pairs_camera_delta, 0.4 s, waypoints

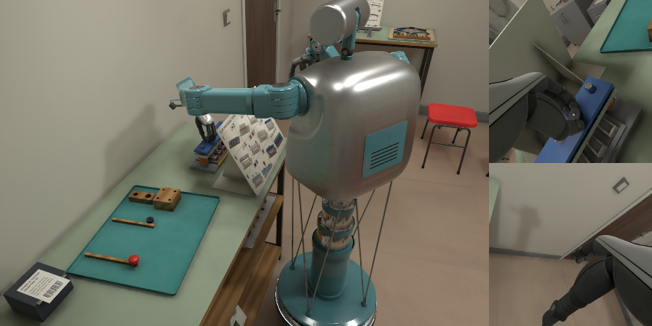R 254 -384 1705, 3 82 57, -50 -48 72, 96, tips 15 -12 123, 21 106 124, 4 106 125. L -158 -104 1535, 4 82 57, -74 -36 56, 17, tips 16 -31 124, 24 -63 125, 6 -62 125. Base. Camera 898, -3 -82 -57

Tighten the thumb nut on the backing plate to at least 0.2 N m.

R: position x=+0 y=+0 z=+0 | L: position x=-1 y=+1 z=-1 rotation rx=+0.4 ry=+24.7 rz=+18.1 grip=-14 thumb thumb_x=+0 thumb_y=-11 thumb_z=-3 index index_x=-1 index_y=+5 index_z=-2 middle middle_x=+0 middle_y=+4 middle_z=-2 | base forward=+0 left=+0 turn_left=+0.0
